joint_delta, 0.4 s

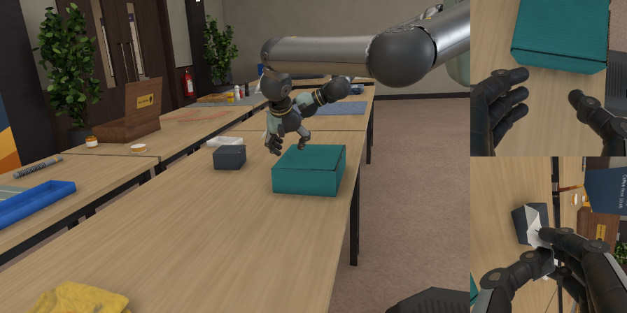R joints 75 34 -103 112 -10 -76 110, 649 -64 215, 91 2 -42, 42 1 91, 0, tips 0 -6 144, 23 -1 144, 0 7 147, -23 -2 144. L joints 67 58 -67 96 -72 15 131, 545 215 193, 4 -57 -82, -100 -7 0, 43, tips 0 31 145, 23 -30 147, 0 -30 147, -23 -30 146. Torso joints 773. Base. Camera 297 1179 480, 38 -88 -30, -92 -37 -9

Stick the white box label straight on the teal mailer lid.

R473476501559508400501500t500505498i500500500m500487494r500500500 L500500500500500500500501t500501500i500500500m500499500r500500500
